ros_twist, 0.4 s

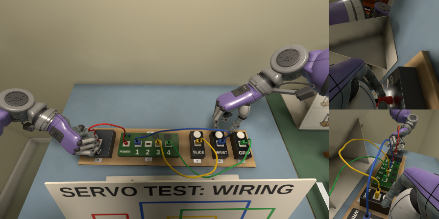R 322 -182 925, -41 4 -91, 3 100 3, 14, tips 16 27 124, 15 68 125, 6 44 74, -10 40 66. L 301 209 876, 29 -63 -72, 88 48 -6, 0, tips 15 -36 106, 18 -57 108, 7 -45 63, -10 -43 55. Base. Head 0 59. Camera 137 -1 1340, 52 0 -86, 0 -100 0

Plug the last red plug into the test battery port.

right_twist: {linear: {x: 0.000, y: 0.000, z: 0.000}, angular: {x: 0.00, y: 0.00, z: 0.00}}
right_gripper: {position: 0.014}
right_thumb: {thumb_x: 0.000, thumb_y: 0.000, thumb_z: 0.000}
right_index: {index_x: 0.000, index_y: 0.000, index_z: 0.000}
right_middle: {middle_x: 0.000, middle_y: 0.000, middle_z: 0.000}
right_ring: {ring_x: 0.000, ring_y: 0.000, ring_z: 0.000}
left_twist: {linear: {x: 0.001, y: -0.005, z: 0.009}, angular: {x: 0.00, y: 0.00, z: 0.01}}
left_gripper: {position: 0.000}
left_thumb: {thumb_x: 0.000, thumb_y: 0.000, thumb_z: 0.000}
left_index: {index_x: 0.000, index_y: 0.000, index_z: 0.000}
left_middle: {middle_x: 0.000, middle_y: 0.000, middle_z: 0.000}
left_ring: {ring_x: 0.000, ring_y: 0.000, ring_z: 0.000}
cmd_vel: {linear: {x: 0.000, y: 0.000}, angular: {z: 0.000}}
head: {pan: 0.00, tilt: 0.00}
